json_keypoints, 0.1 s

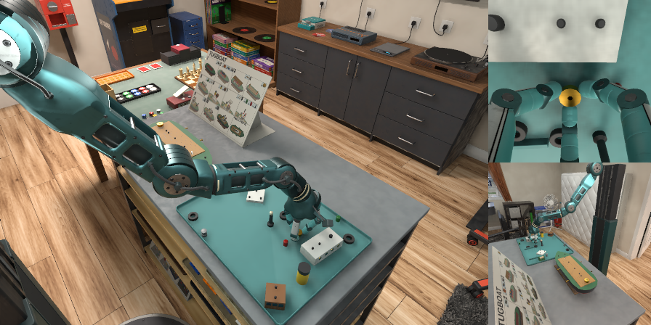R 547 -197 860, 0 -1 -100, -80 60 -1, 22, tips 0 -19 153, 18 10 153, -16 9 152. Base. Camera 42 -527 1586, 52 58 -63, 75 -67 0
{"arm": {"points": [546.3, -196.0, 980.2, 563.6, -209.2, 860.4, 529.6, -183.9, 860.1], "thumb": [0.0, -19.3, 152.7], "index": [18.1, 10.5, 152.7], "middle": [-15.8, 9.1, 152.5]}, "base": [0.0, 0.0, 0.000]}

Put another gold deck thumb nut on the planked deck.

{"arm": {"points": [546.2, -196.0, 980.1, 557.1, -204.4, 860.2, 535.9, -188.7, 860.1], "thumb": [0.0, -14.9, 150.9], "index": [11.9, 6.3, 149.8], "middle": [-8.8, 5.1, 149.5]}}
